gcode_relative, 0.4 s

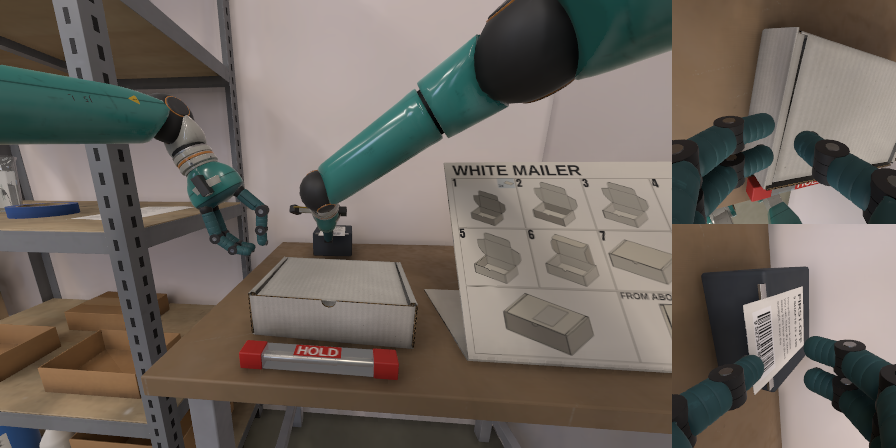R 786 -156 113, 86 -27 -44, 42 -13 90, 25, tips 0 -22 146, 12 21 147, -12 20 147. L 606 26 126, -10 -49 -87, -17 -85 50, 12, tips 0 15 145, 12 -14 146, -12 -14 146. Base. Head -14 12. Camera 196 -23 243, 95 -24 -21, -24 -97 0

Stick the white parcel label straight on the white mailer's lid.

T1 G91 G1 X9.0 Y-2.9 Z-19.9 A0.0 B0.0 C0.0 S25.6
T2 G91 G1 X0.0 Y0.0 Z0.0 A0.0 B0.0 C0.0 S11.9
